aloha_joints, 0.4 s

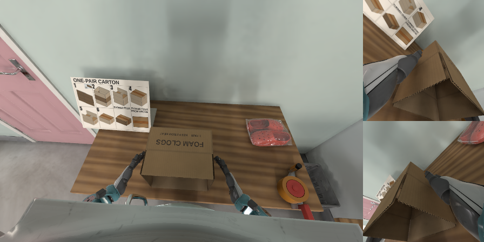R joints -22 20 -22 83 -30 29 134, 280 -94 934, 21 98 -6, 94 -22 -28, 30, tips 56 104 74, 27 143 97, 4 153 101. L joints -25 10 2 81 119 -47 -25, 279 155 936, 22 -97 -6, -93 -23 28, 30, tips 55 -104 74, 27 -144 97, 4 -153 102. Torso joints 520. Base. Head 4 54. Camera 92 5 1568, 59 4 -81, 7 -100 0
[-0.442, 0.181, 0.043, 1.420, 2.083, -0.815, -0.433, 0.31, 0.055, -0.104, 0.074, 0.027, -0.144, 0.097, 0.004, -0.153, 0.102, -0.378, 0.354, -0.388, 1.441, -0.528, 0.510, 2.335, 0.31, 0.056, 0.104, 0.074, 0.027, 0.143, 0.097, 0.004, 0.153, 0.101, 0.520, 0.000, 0.000, 0.000, 0.070, 0.942]

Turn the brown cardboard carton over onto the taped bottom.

[-0.431, 0.176, -0.063, 1.395, 2.182, -0.741, -0.566, 0.31, 0.055, -0.104, 0.074, 0.026, -0.144, 0.097, 0.004, -0.153, 0.102, -0.365, 0.265, -0.396, 1.399, -0.567, 0.512, 2.276, 0.31, 0.056, 0.104, 0.074, 0.027, 0.143, 0.097, 0.004, 0.153, 0.102, 0.520, 0.000, 0.000, 0.000, 0.068, 0.943]
